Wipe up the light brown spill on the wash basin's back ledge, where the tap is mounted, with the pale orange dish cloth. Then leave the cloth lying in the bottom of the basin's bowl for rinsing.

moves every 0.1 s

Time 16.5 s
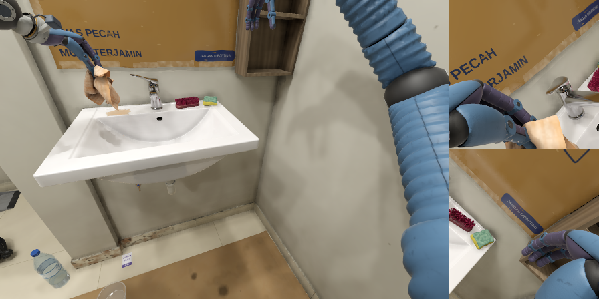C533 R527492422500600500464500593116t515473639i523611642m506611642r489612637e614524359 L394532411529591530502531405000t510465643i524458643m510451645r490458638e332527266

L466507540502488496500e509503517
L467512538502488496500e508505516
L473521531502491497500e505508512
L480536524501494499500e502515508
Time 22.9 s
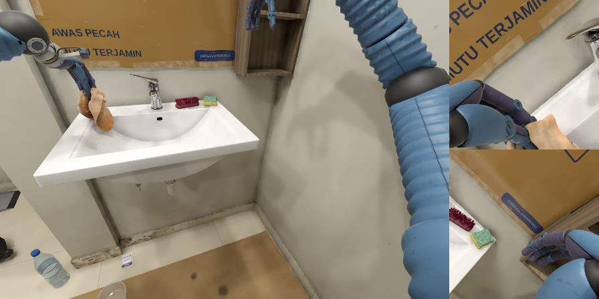C533 R527492422500600500464500593116t515473639i523611642m506611642r489612637e615524359 L386550408507597523531520407000t509465643i524458643m510451646r490457638e332529267

L519495466494497505500e500483491
L517495470494497505500e501485493
L514497474495497504500e501489495
L512494478496498503500e501488495
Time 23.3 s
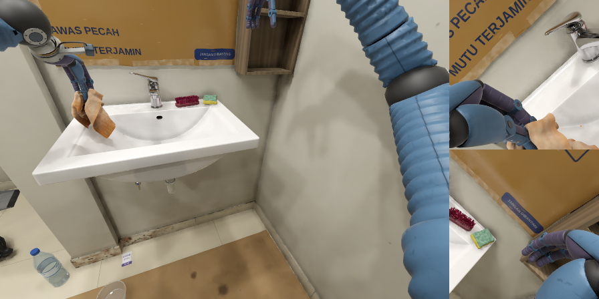C533 R527492422500600500464500593116t515473639i523611642m506611642r489612637e614524359 L393547394499599517534516407000t509465643i523458643m510451646r490457638e332522263

L509496482496498503500
L507498486497498502500
L504499493498499501500
hold
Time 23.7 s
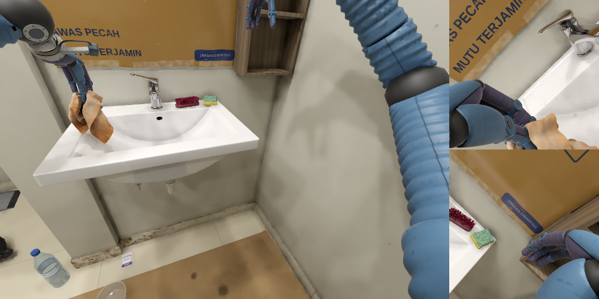C533 R527492422500600500464500593116t515473639i523611642m506611642r489612637e614524359 L396546387495599513536514408000t509465643i523458643m510451646r490457638e332519262

hold
hold
hold
hold
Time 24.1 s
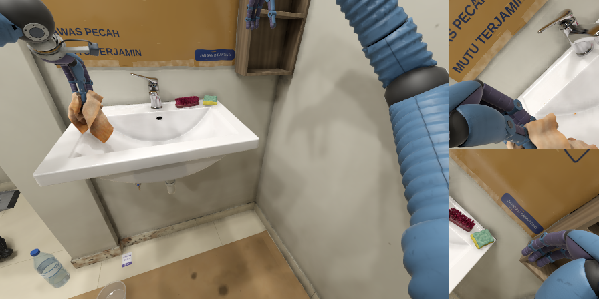C533 R527492422500600500464500593116t515473639i523611642m506611642r489612637e614524359 L396546387495599513536514408000t509465643i523458643m510451646r490457638e332519263

hold
hold
hold
hold
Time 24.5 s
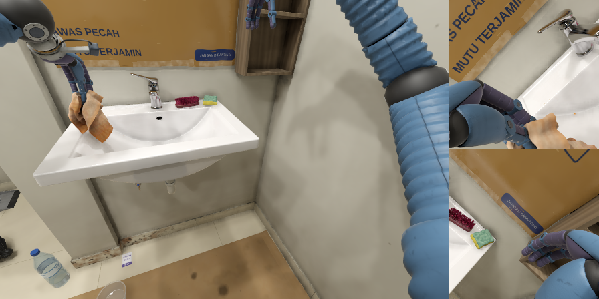C533 R527492422500600500464500593116t515473639i523611642m506611642r489612637e614524359 L396546387495599513536514408000t509465643i523458643m510451646r490457638e332519263

hold
hold
hold
hold
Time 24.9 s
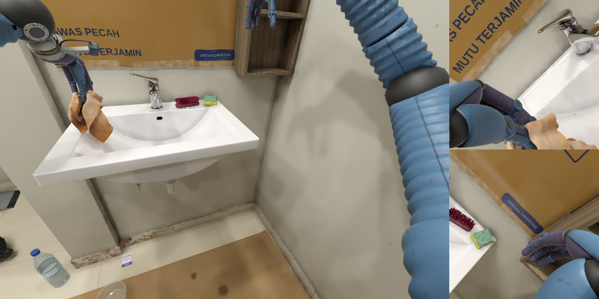C533 R527492422500600500464500593116t515473639i523611642m506611642r489612637e614524359 L396546387495599513536514408000t509465643i523458643m510451646r490457638e332519263

hold
hold
hold
L509504503499500499500
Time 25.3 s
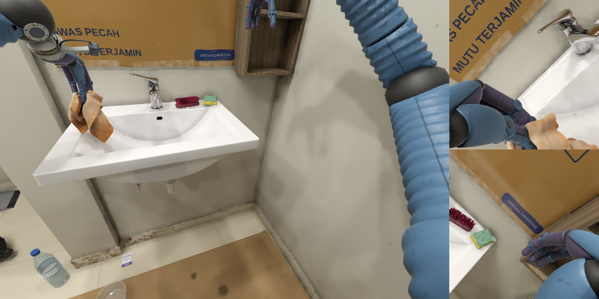C533 R527492422500600500464500593116t515473639i523611642m506611642r489612637e614524359 L396546387495599513536514408000t509465643i523458643m510451646r490457638e332519263

L521509507498500499500
L531512510497500499500e515496523
L537514512497500499500e518495526
L541515512497500499500e521496529
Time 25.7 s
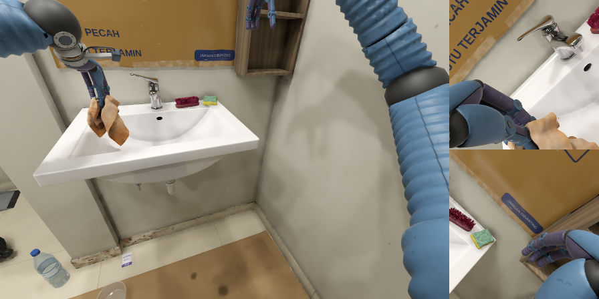C533 R527492422500600500464500593116t515473639i523611642m506611642r489612637e614524359 L409551390497600509536510407000t509464643i523458643m510451646r490457638e338518271

L542517512497500499500e523498531
L543516512497500499500e524499531
L543515513497500498500e526499531
L542520512496500498500e526502530
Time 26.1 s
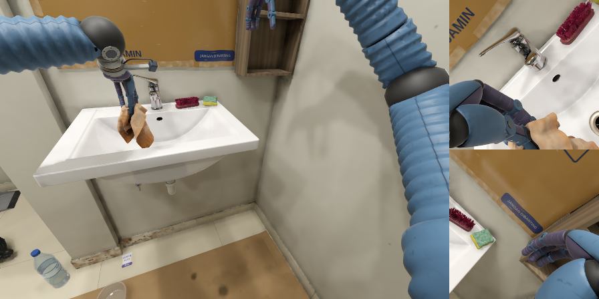C533 R527492422500600500464500593116t515473639i523611642m506611642r489612637e614524359 L428558395498600504536505407000t509464643i523458643m510451646r490457638e348518285

L538524511496500499500e524506528
L531530509497500499500e519511524
L524537507e514514519
L515542505e508517514
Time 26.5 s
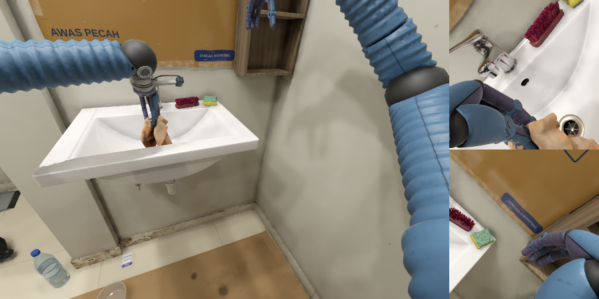C533 R527492422500600500464500593116t515473639i523611642m506611642r489612637e614524359 L442570399500600500536500407000t509464643i523458643m510451646r490457638e357522295

L508542503e503520510
L503536502e500518506
L500535500e499516504
L499529500e499513503
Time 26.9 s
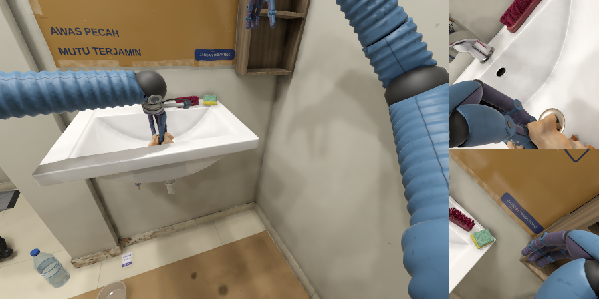C533 R527492421500600500464500593116t515473639i523611642m506611642r489612637e614524359 L445587399500600500536500407000t509464643i523458643m510451646r490457638e357530298

R498499501 L499523500500500499500e499510502
L499518500
L498515500
L498507501
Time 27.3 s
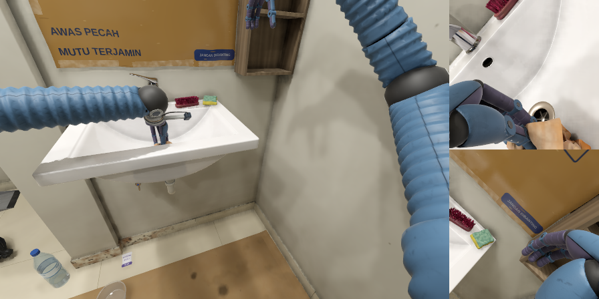C533 R527492422500600500464500593116t515473639i523611642m506611642r489612637e614524359 L445595399500600500536500407000t509464643i523458643m510451646r490457638e357534299

L499502501
hold
L499500500
Lt509458490m495520489
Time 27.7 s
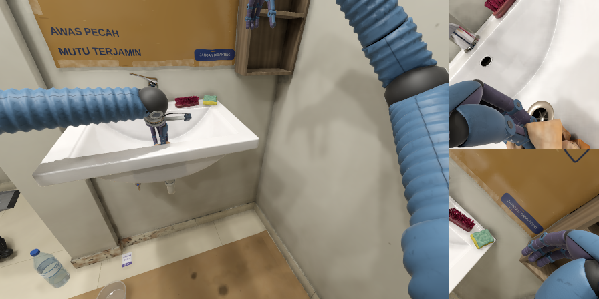C533 R527492422500600500464500593116t515473639i523611642m506611642r489612637e614524359 L445596399500600500536500407000t509464643i523458643m510451646r490457638e357534299

Lt508475497i497508494m496509493r499491501
Lt507508503i502480501m498488496r499478501
Lt508532501i501468501m501474497r500466500
Lt507540499i500470500m499478497r501477499
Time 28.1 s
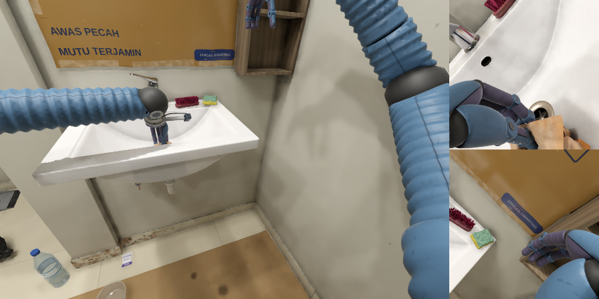C533 R527492422500600500464500593116t515473639i523611642m506611642r489612637e614524359 L445596399500600500536500407019t513473645i525441643m506437643r489435639e357534299

Lt502527497i498477499m500482499r501488499
Lt501508499i499489500m500493499r500494499
Li499496500
L499499501t500499500
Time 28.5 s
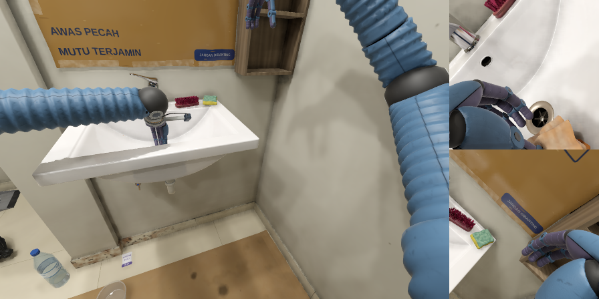C533 R527492422500600500464500593116t515473639i523611642m506611642r489612637e614524359 L445596399500600500536500407063t515498643i523419642m506420642r490420637e357534299

L499492501
L499483500
L499473500
L499465500e503480497
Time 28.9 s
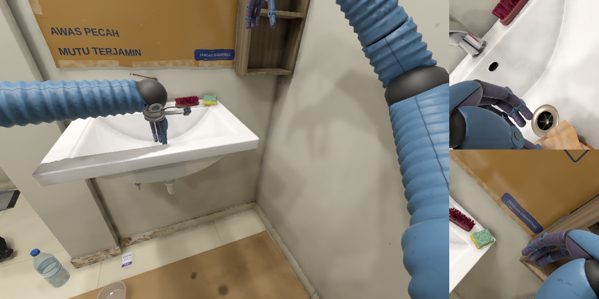C533 R527492422500600500464500593116t515473639i523611642m506611642r489612637e614524359 L445589399500600500536500407062t515497643i523420642m506420642r490420637e357531298

L500458499e504476496
L499452497e504475495
L497454492e501477492
L495450488
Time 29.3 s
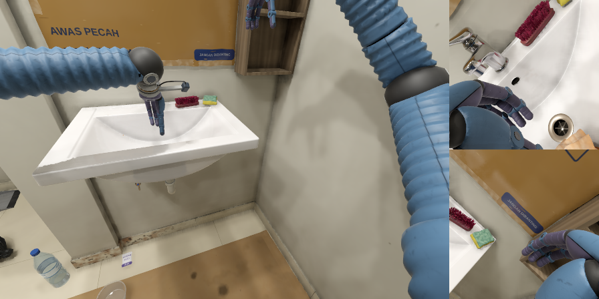C533 R527492422500600500464500593116t515473639i523611642m506611642r489612637e614524359 L445569397500600500536500407062t515497643i523420642m506420642r490420637e358521296

L494457482
L494462480
L494467481e495481486
L495471482
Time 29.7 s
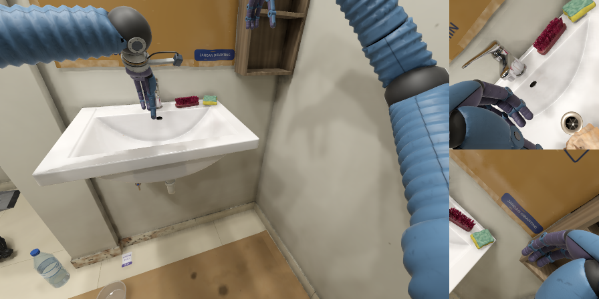C533 R527492422500600500464500593116t515473639i523611642m506611642r489612637e614524359 L443553389501600500536500407062t515497643i523420642m506420642r490420637e355513290

L495475484
L495480487
L495483490
L496487492
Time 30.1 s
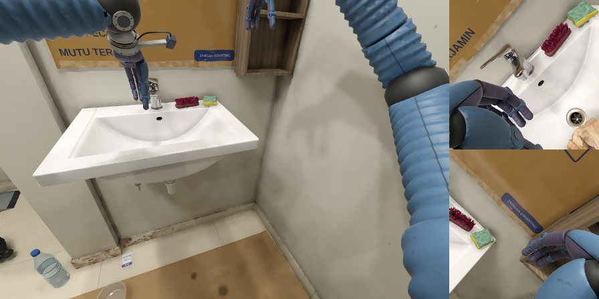C533 R527492422500600500464500593116t515473639i523611642m506611642r489612637e614524359 L442543383500600500536500407062t515497643i523420642m506420642r490420637e353509285

L497493496
hold
hold
hold
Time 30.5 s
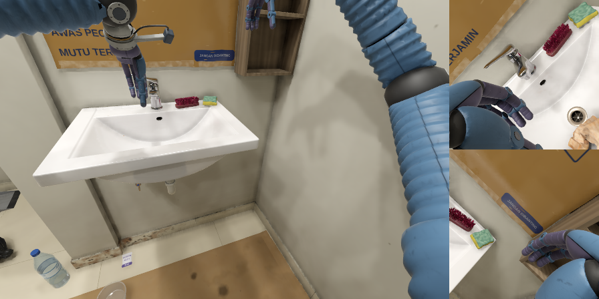C533 R527492422500600500464500593116t515473639i523611642m506611642r489612637e614524359 L441541382500600500536500407062t515497643i523420642m506420642r490420637e352509285

hold
hold
hold
hold
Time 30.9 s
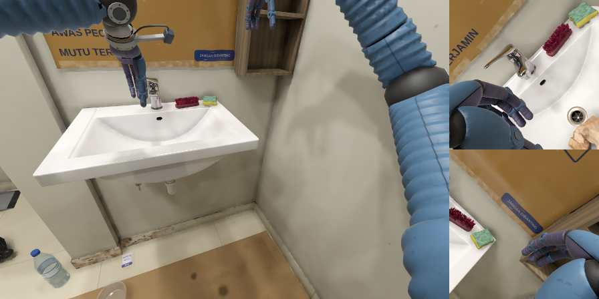C533 R527492422500600500464500593116t515473639i523611642m506611642r489612637e614524359 L441541382500600500536500407062t515497643i523420642m506420642r490420637e352509285

hold
hold
hold
hold
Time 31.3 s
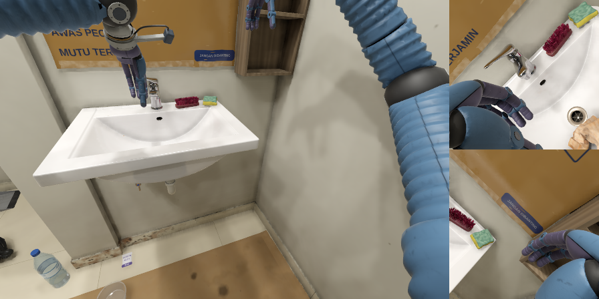C533 R527492422500600500464500593116t515473639i523611642m506611642r489612637e614524359 L441541382500600500536500407062t515497643i523420642m506420642r490420637e352509285

hold
hold
hold
hold
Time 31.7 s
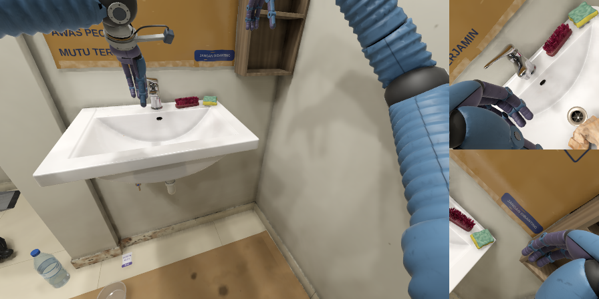C533 R527492422500600500464500593116t515473639i523611642m506611642r489612637e614524359 L441541382500600500536500407062t515497643i523420642m506420642r490420637e352509285

done
